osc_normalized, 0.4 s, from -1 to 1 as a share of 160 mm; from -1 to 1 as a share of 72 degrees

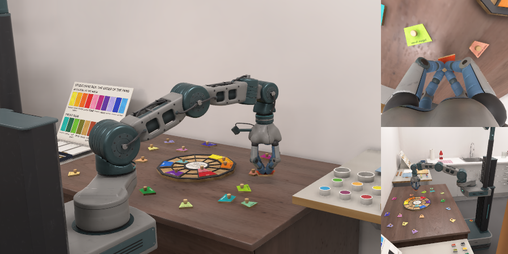R 718 -64 902, 0 0 -100, 98 -21 0, 8, tips 0 -13 156, 14 0 156, 0 14 156, -13 0 156. Base. Camera -790 -1042 1508, 73 63 -25, 64 -76 -5

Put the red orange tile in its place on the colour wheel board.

[-0.040, 0.325, 0.085, 0.004, 0.002, -0.514, 1.00, 0.000, 0.011, -0.009, -0.024, 0.000, -0.016, 0.000, -0.026, -0.014, 0.030, 0.000, -0.019, 0.000, 0.000, 0.000]
